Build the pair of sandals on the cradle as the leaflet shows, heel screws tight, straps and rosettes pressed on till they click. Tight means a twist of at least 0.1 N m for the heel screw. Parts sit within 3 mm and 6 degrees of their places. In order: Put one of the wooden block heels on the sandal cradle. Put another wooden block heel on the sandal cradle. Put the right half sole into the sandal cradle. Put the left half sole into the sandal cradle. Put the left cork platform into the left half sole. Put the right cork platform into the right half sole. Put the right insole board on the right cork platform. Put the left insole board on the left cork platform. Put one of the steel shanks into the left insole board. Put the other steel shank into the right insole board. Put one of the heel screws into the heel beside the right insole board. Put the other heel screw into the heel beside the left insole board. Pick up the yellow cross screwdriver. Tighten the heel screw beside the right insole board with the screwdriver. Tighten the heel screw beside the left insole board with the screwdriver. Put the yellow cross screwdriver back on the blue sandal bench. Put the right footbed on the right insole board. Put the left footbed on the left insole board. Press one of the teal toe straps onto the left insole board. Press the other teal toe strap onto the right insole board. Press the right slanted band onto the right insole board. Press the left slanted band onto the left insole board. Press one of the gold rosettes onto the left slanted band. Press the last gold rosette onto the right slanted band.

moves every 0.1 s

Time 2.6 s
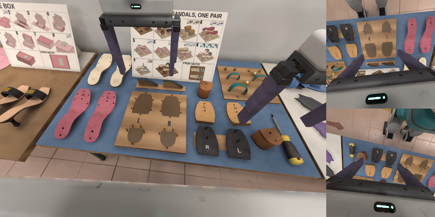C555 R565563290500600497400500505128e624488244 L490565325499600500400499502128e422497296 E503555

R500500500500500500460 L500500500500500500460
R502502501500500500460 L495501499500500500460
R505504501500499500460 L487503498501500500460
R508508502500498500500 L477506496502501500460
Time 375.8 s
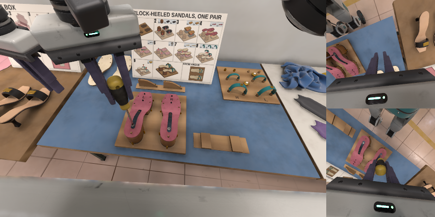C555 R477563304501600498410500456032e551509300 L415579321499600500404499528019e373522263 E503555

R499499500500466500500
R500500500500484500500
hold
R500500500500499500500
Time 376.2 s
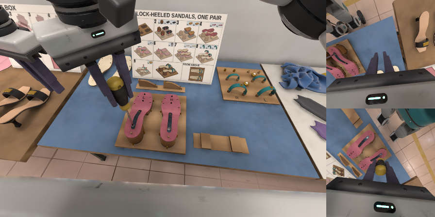C555 R477563304502600498422500437032e551510300 L415580321499600500404499528019e374522263 E503555

hold
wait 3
R500499501
hold
hold
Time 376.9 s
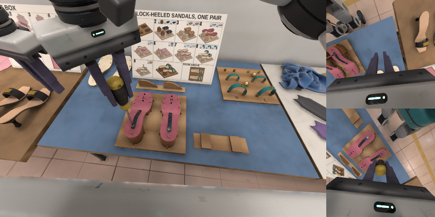C555 R477563305502600498423500437032e551510300 L415580321499600500404499528019e374522263 E503555

R499500500
hold
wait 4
R500501500
R500502500
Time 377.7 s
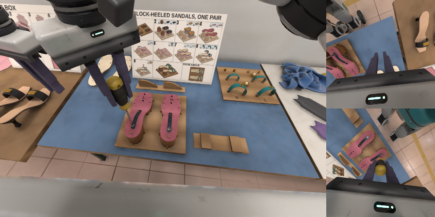C555 R477563305502600498423500437032e551510300 L415580321499600500404499528019e374522263 E503555

R500503500
R500503500
R500503500
R500503500
hold
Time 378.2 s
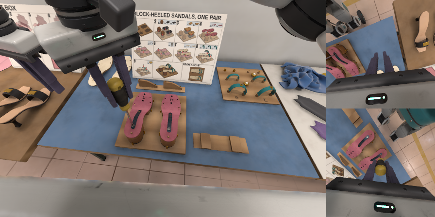C555 R477564305502600499422500437032e551510301 L415580321499600500404499528019e374522263 E503555

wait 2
R500502500
hold
R500503500
hold
R500504500
hold
R500504500500506500500
R500504500500518500500
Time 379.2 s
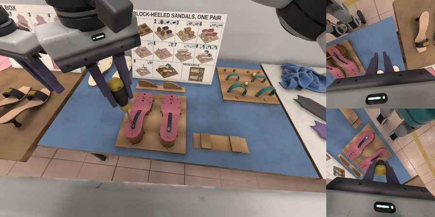C555 R477564305501600499418500443032e551510301 L415580321499600500404499528019e373522263 E503555

R500504500500526500500
R500504500500529500500
R500504500500529500500
R500504500500529500500
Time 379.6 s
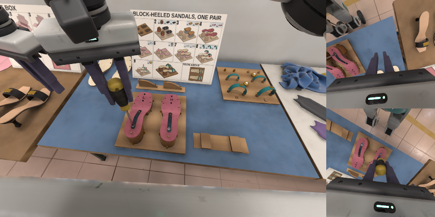C555 R478564305501600498402500482032e551509300 L415580321499600500404499528019e373522263 E503555

R500504500500529500500
R500504500500529500500
R500504501499529500500
R500504501499529500500
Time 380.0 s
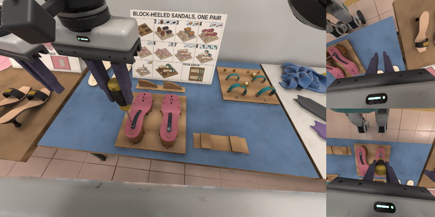C555 R478564304500600498403500525032e551507299 L415580321499600500404499528019e373522263 E503555

R500504500500529500500
R500504500500529500500
R500504500500529500500
R500504500500529500500
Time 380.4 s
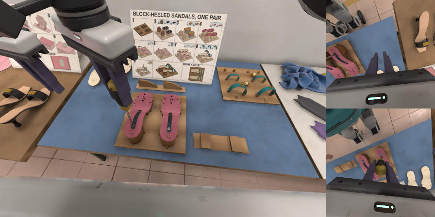C555 R479564304499600498423500563032e551505298 L415580321499600500404499528019e373522263 E503555

R500504500500529500500
R500504500500529500500
R500504500500529500500
R500504500500529500500
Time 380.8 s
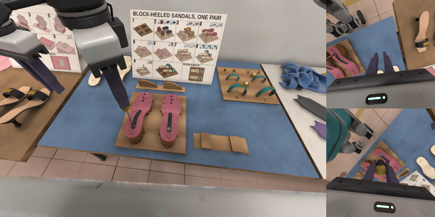C555 R479564303498600499456500590032e551502297 L415580321499600500404499528019e373522263 E503555

R500504500500529500500
R500504500500529500500
R500504500500529500500
R500504500500529500500
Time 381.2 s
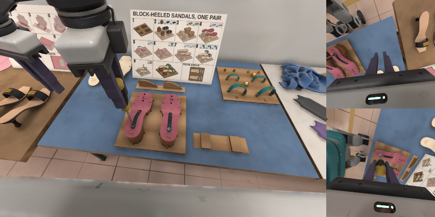C555 R479564302498600499499500600032e551500296 L415580321499600500404499528019e374522263 E503555

R500505500500529500500
R500504500500529500500
R499504500500529499500
R499504500500529499500
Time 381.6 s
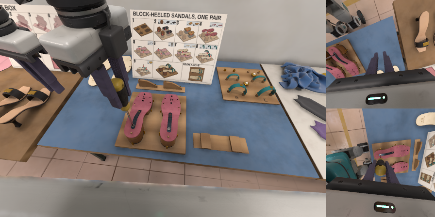C555 R478564302498600500541501591032e551497295 L415580321499600500404499528019e373522263 E503555

R500504500500529500500
R500505499501529500500
R500504499501529500500
R500504500500529500500
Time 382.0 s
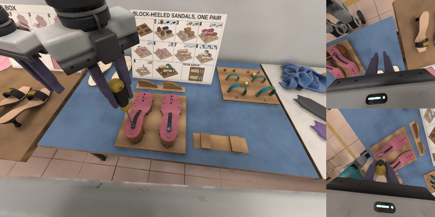C555 R477564301498600502575500566032e551494293 L415580321499600500404499528019e374522263 E503555

R500505500500529500500
R500505500500529500500
R500504500500529500500
R500504500500529500500
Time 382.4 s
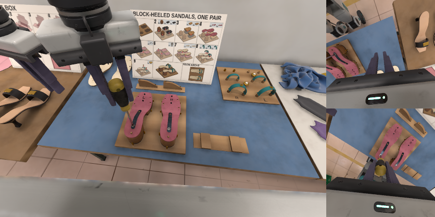C555 R476564301499600502596501528032e551491291 L415580321499600500404499528019e374522263 E503555

R499504500500529499500
R499505500500529499500
R500505500500529500500
R500504500500529500500
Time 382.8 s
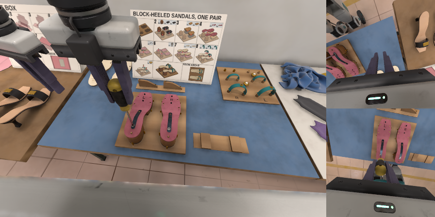C555 R476564302500600502599500485032e550488289 L415580321499600500404499528019e373522263 E503555

R501504500500529500500
R501504500500529500500
R501504500500529500500
R499504500500529499500
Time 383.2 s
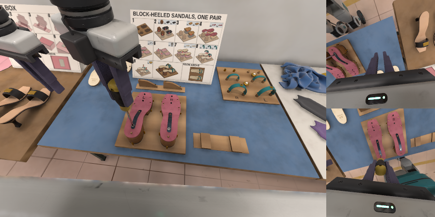C555 R475564302500600502583501445032e550485286 L415580321499600500404499528019e373522263 E503555

R500505500500529499500
R500505500500530499500
R501502500500523500500
R501499500
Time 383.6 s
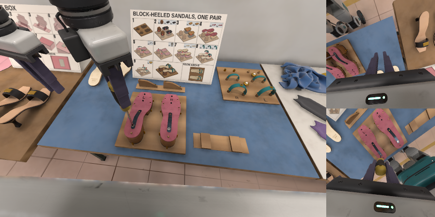C555 R475564303501600501559500419032e548482283 L415580321499600500404499528019e374522263 E503555

hold
R500499499500500499500
R500499499500499499500
R499499500500498499500
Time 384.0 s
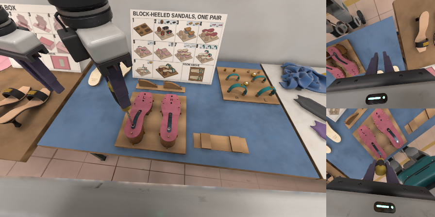C555 R475564303502600501560500420032e548482282 L415580321499600500404499528019e374522263 E503555

hold
R500499500500499500500
R500500500500498500500
hold
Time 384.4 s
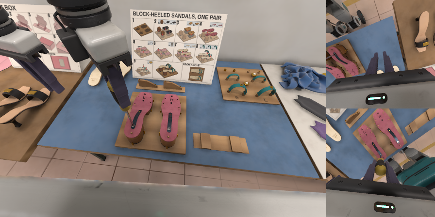C555 R475564303502600501562500421032e548482283 L415580321499600500404499528019e374522263 E503555

R500500500500499500500
R500500500500498500500
hold
R500499500
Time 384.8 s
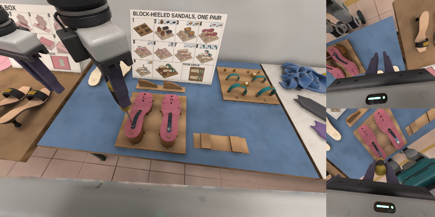C555 R475564303502600501563500422032e548482283 L415580321499600500404499528019e374522263 E503555

R500498500
R500497500
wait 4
R500499500
hold
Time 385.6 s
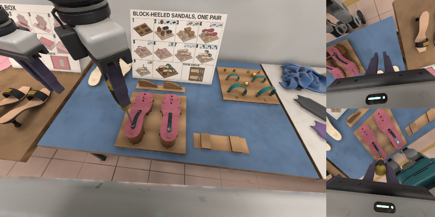C555 R475563303502600501563500422032e548482283 L415580321499600500404499528019e374522263 E503555

hold
R500499500500490500500
R500499500500472500500
R500500500500459500500
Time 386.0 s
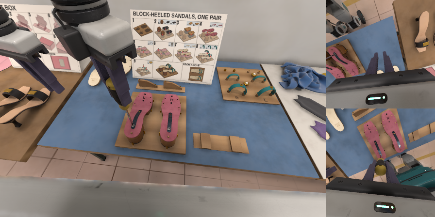C555 R475563302501600502582500443032e549484284 L415580321499600500404499528019e374522263 E503555

R500501499500455500500
R500500499500455500500
R500500500500456500500
R500500501500456500500
